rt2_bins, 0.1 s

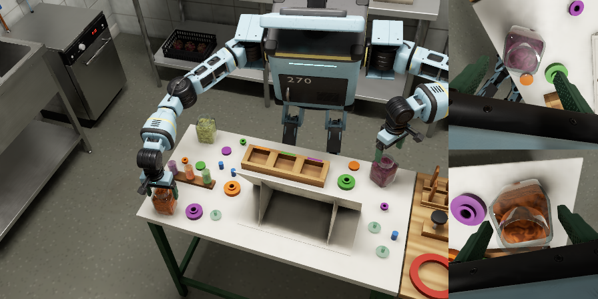R 605 -494 90, 0 0 -100, 3 -100 0, 96. L 331 301 163, 0 0 -100, 74 -67 0, 96. Base. Camera 1456 115 1410, -62 -24 -74, -25 96 -11

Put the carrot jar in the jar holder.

0 128 128 122 128 129 128 109 128 128 128 128 128 128 33 128 128 128
